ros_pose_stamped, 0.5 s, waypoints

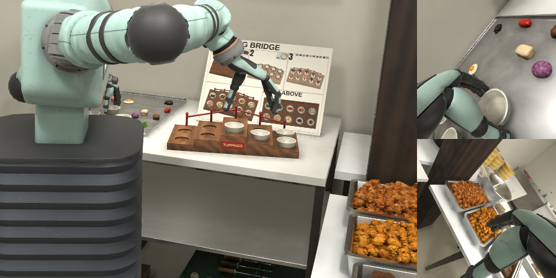R 389 -210 284, 0 0 -100, 100 0 0, 81, tips 13 -10 103, 18 89 104, 3 89 105. L 47 621 29, 0 0 -100, -40 -92 0, 68, tips 12 1 105, 18 -79 106, 3 -80 106. Base. Camera 188 -1416 641, 9 94 -33, 100 -8 4
right_pose: {position: {x: 0.3889, y: -0.2099, z: 0.2841}, orientation: {x: -0.707, y: -0.707, z: 0.001, w: 0.001}}
right_gripper: {position: 0.0806}
right_thumb: {thumb_x: 0.0126, thumb_y: -0.0103, thumb_z: 0.1033}
right_index: {index_x: 0.0178, index_y: 0.0890, index_z: 0.1043}
right_middle: {middle_x: 0.0034, middle_y: 0.0895, middle_z: 0.1053}
left_pose: {position: {x: 0.0475, y: 0.6211, z: 0.0294}, orientation: {x: 0.979, y: -0.205, z: 0.001, w: 0.001}}
left_gripper: {position: 0.0680}
left_thumb: {thumb_x: 0.0125, thumb_y: 0.0011, thumb_z: 0.1045}
left_index: {index_x: 0.0177, index_y: -0.0792, index_z: 0.1056}
left_middle: {middle_x: 0.0030, middle_y: -0.0797, middle_z: 0.1057}
base: {forward: 0.0000, left: 0.0000, turn_left: 0.000}

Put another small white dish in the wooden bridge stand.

right_pose: {position: {x: 0.3887, y: -0.2100, z: 0.2841}, orientation: {x: -0.707, y: -0.707, z: 0.000, w: 0.000}}
left_pose: {position: {x: 0.0471, y: 0.6209, z: 0.0251}, orientation: {x: 0.979, y: -0.205, z: 0.001, w: 0.000}}
left_gripper: {position: 0.0684}
left_thumb: {thumb_x: 0.0126, thumb_y: 0.0014, thumb_z: 0.1045}
left_index: {index_x: 0.0177, index_y: -0.0794, index_z: 0.1055}
left_middle: {middle_x: 0.0030, middle_y: -0.0799, middle_z: 0.1057}
base: {forward: 0.0000, left: 0.0000, turn_left: -0.001}
